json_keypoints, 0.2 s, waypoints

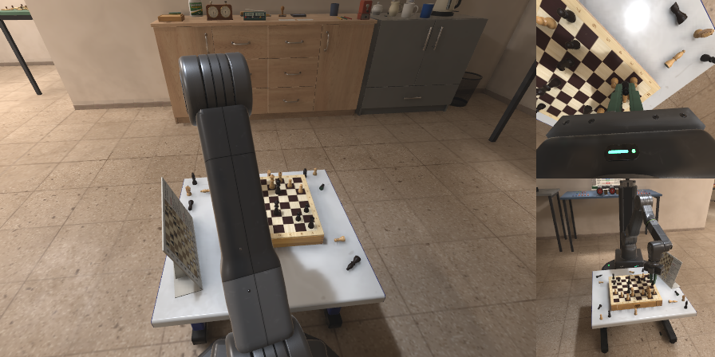R 638 119 523, 0 1 -100, 58 82 1, 11. Base. Camera -82 1 1075, 79 1 -61, 1 -100 0
{"arm": {"points": [637.9, 118.7, 642.7, 629.2, 106.9, 522.6, 647.1, 132.1, 522.7]}, "base": [0.0, 0.0, 0.000]}

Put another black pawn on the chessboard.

{"arm": {"points": [600.7, 83.9, 641.0, 594.3, 72.2, 521.0, 607.3, 94.9, 521.0]}, "base": [-0.1, -0.1, 0.000]}
